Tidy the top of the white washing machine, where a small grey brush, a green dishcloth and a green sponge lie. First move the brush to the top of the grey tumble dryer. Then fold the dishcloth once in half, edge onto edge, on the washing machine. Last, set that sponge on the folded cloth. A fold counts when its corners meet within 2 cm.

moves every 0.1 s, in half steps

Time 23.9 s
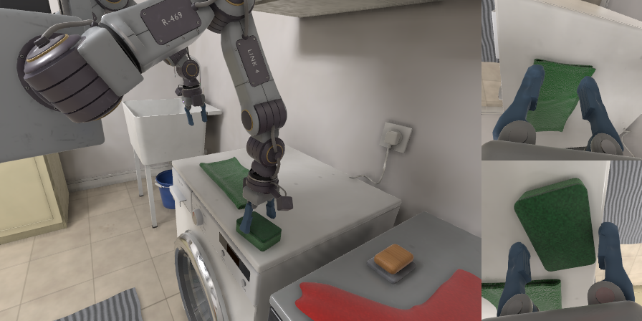C523 R509589371500600500425500434072e487478376 L458559478515599508586483548036e405467453

R499544502500500500478
R500530500
hold
R500508500
R500504500
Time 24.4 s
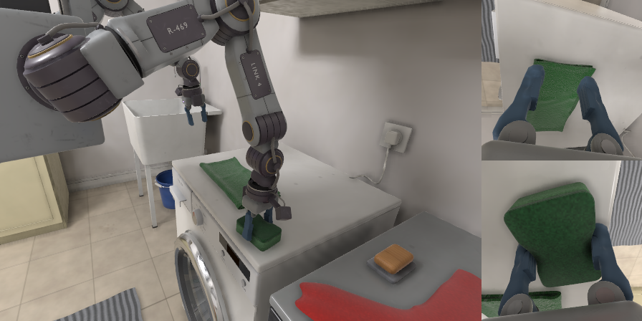C523 R509595371500600500425500434053e489483377 L458559478515599508586483548036e405467453

hold
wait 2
R500500500
R500488500
R499472502
R497448509
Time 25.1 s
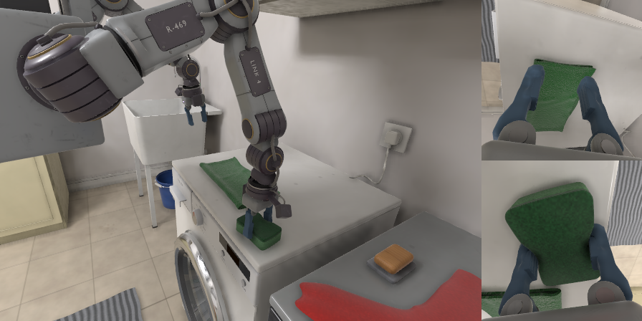C523 R509594371500600500425500434051e489482377 L458559478515599508586483548036e405467453

R495428519
R494430528
R494444528
R495466519
hold
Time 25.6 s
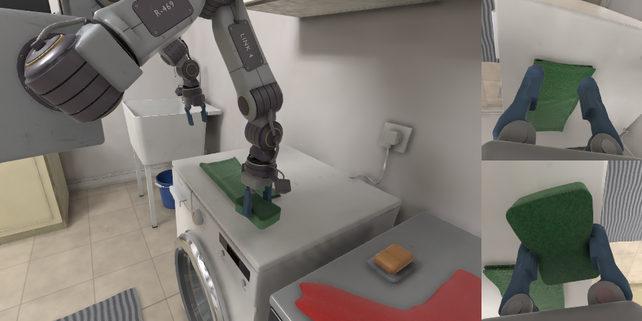C523 R508582376500600500425500434051e482472377 L458559478515599508586483548036e405467453

hold
hold
hold
R499500515
R495498530500502500500
R488498562500506500500
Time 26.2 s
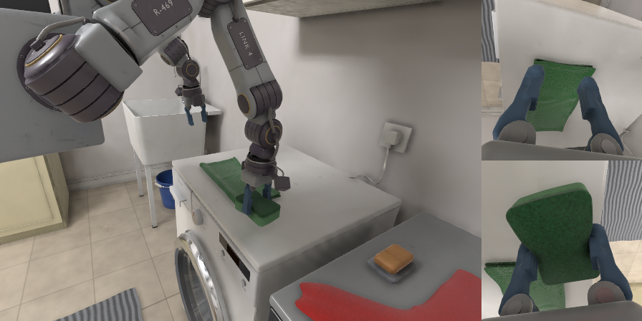C523 R508582378500600500425500434051e481472377 L458559478515599508586483548036e405467453

R479498590500508500500
R474498616500512500500
R469498634500512500500
R468496644500514500500
R468496648500514500500
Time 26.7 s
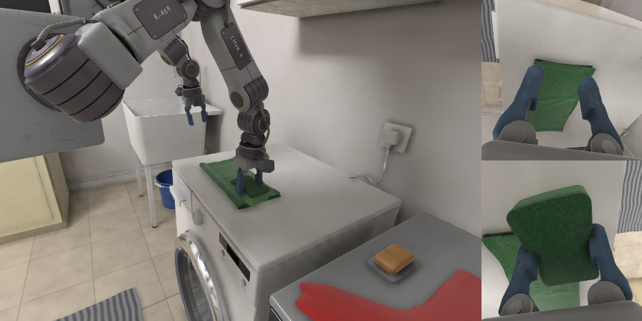C523 R504581399500600499421499439051e475473385 L458559478515599508586483548036e405467453

R468496648503514499500
R468496648503514499500
R467498646502514501500
R466502641502514501500e496550533
R472512622502512501500e501558530
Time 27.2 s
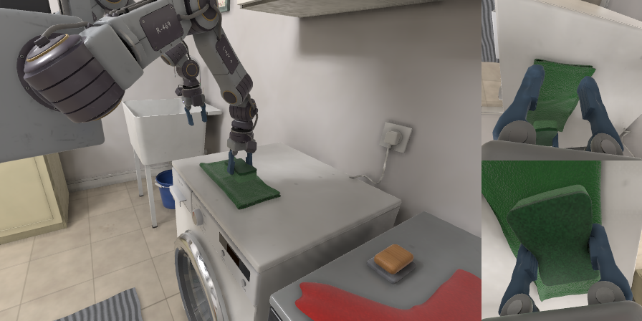C523 R497581427500600499415500447051e470480393 L458559478515599508586483548036e405467453

R479526597502510501500
R488546562
R494560534
R498558512
R501550503501500498521
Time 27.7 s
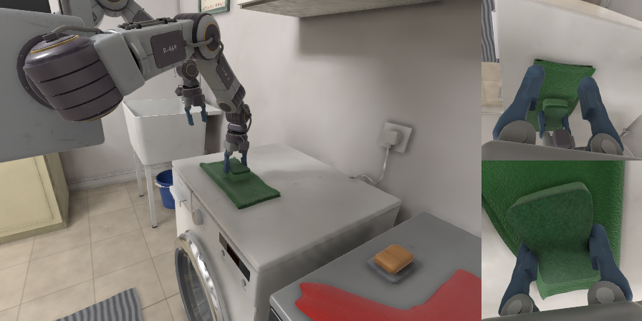C523 R494589440499600500413499451051e471492397 L458559478515599508586483548036e405467453

hold
R500518500
hold
hold
hold
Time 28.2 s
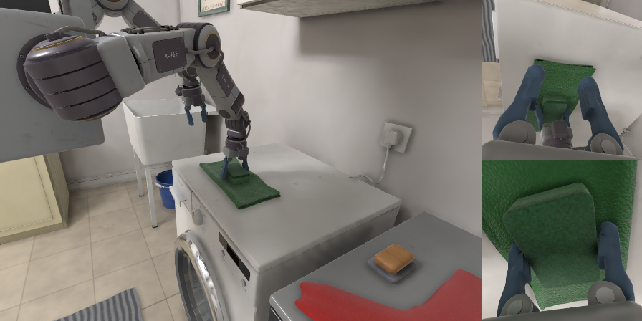C523 R494593439500600500413500451072e471495398 L458559478515599508586483548036e405467453

hold
hold
R500488500
R500474500
R502448501
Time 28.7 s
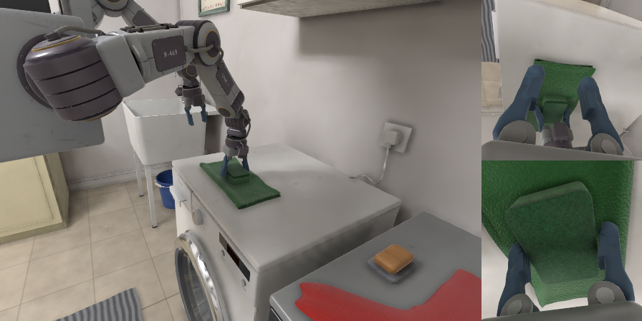C523 R494592440500600500413500451072e471494398 L458559478515599508586483548036e405467453

R501426496
R503408480
R505400457
R509406431
R511416408
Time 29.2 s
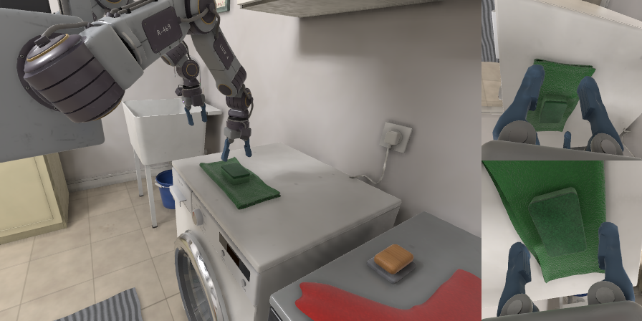C523 R496574433501600500413501451072e469480393 L458559478515599508586483548036e405467453

R513424392
R511430385
R512436389
R510444399
R508456422
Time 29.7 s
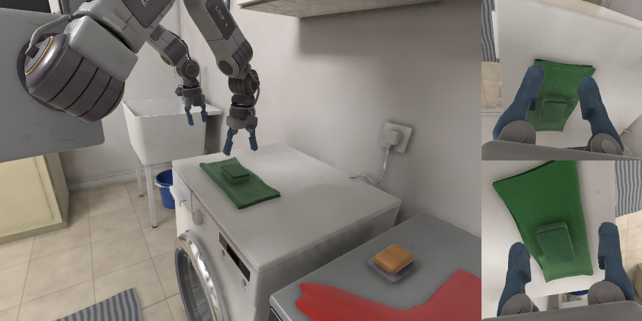C523 R498561413500600501413501451072e467463380 L458559478515599508586483548036e405467453

R504468444
R502482467
hold
hold
hold
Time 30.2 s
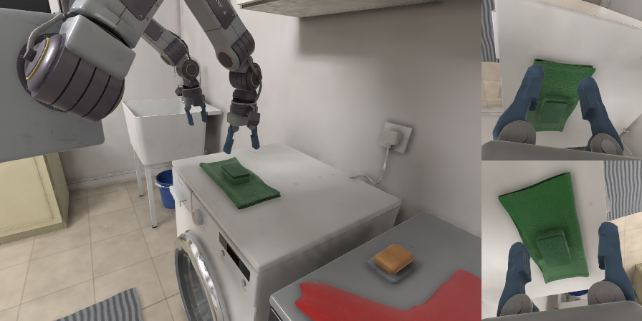C523 R498558407500600500413500451072e466459376 L458559478515599508586483549036e405467453

hold
hold
hold
hold
hold
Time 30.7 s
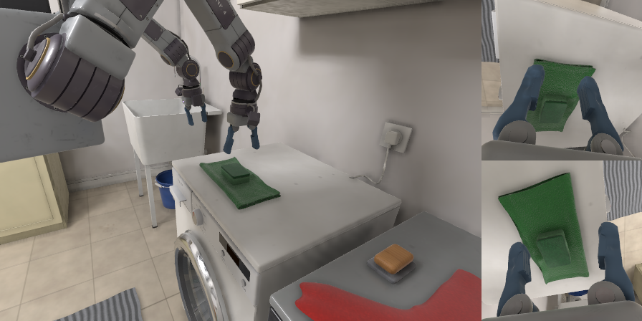C523 R498558407500600500413500451072e466459376 L458559478515599508586483548036e405467453

hold
